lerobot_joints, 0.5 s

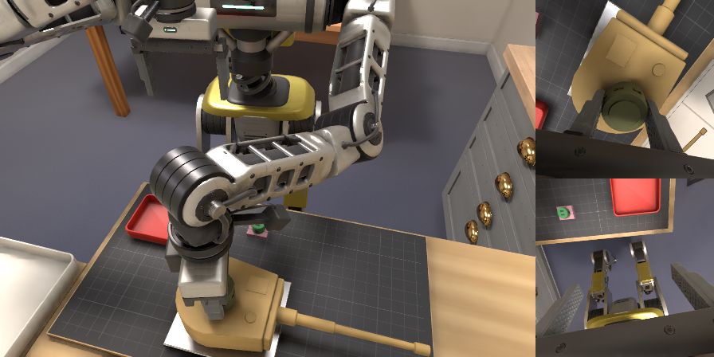R joints 95 26 -64 126 -69 109 -75, 270 -70 237, 0 0 -100, 0 -100 0, 110. L joints 67 -4 -43 58 41 -113 140, 542 22 97, 0 1 -100, 99 15 0, 49. Torso joints 407. Base. Camera 765 119 555, -69 -8 -72, -11 99 0
{"right_j1.pos": 95.3, "right_j2.pos": 25.6, "right_j3.pos": -64.3, "right_j4.pos": 126.3, "right_j5.pos": -68.6, "right_j6.pos": 109.1, "right_j7.pos": -74.7, "right_grip.pos": 100, "left_j1.pos": 67.5, "left_j2.pos": -3.5, "left_j3.pos": -43.2, "left_j4.pos": 57.7, "left_j5.pos": 41.3, "left_j6.pos": -112.5, "left_j7.pos": 140.1, "left_grip.pos": 44, "t1.pos": 406.9, "forward.pos": 0.0, "left.pos": 0.0, "turn_left.pos": 0.0}

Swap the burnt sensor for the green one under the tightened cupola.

{"right_j1.pos": 95.3, "right_j2.pos": 25.6, "right_j3.pos": -64.3, "right_j4.pos": 126.3, "right_j5.pos": -68.6, "right_j6.pos": 109.1, "right_j7.pos": -74.7, "right_grip.pos": 100, "left_j1.pos": 67.5, "left_j2.pos": -3.7, "left_j3.pos": -43.3, "left_j4.pos": 57.6, "left_j5.pos": 41.3, "left_j6.pos": -112.5, "left_j7.pos": 140.1, "left_grip.pos": 67, "t1.pos": 406.9, "forward.pos": 0.2, "left.pos": 0.0, "turn_left.pos": 0.0}
